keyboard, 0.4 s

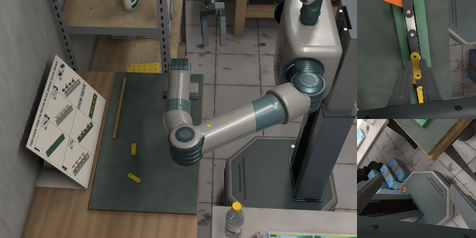R 110 1391 1482, 5 73 -68, -48 61 63, 128. L -31 1431 1127, 0 100 0, 100 0 -6, 15. Base. Camera 1496, -2 79 61, 100 3 0

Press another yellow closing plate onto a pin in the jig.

L> a1 f2 x15
